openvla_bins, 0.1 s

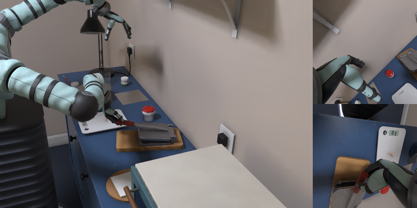R -145 72 1335, 79 60 10, -39 38 84, 16, tips 13 26 104, 18 55 105, 3 53 105. L -162 -282 1354, -1 89 46, -93 16 -34, 81, tips 13 10 103, 18 -89 104, 3 -89 105. Camera 783, 1 -89 -46

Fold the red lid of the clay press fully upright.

134 116 122 138 121 127 6 128 126 129 128 130 128 128 128 128 128 128 128 128 128 128 255 128 128 128 128 128 128 128 128 128
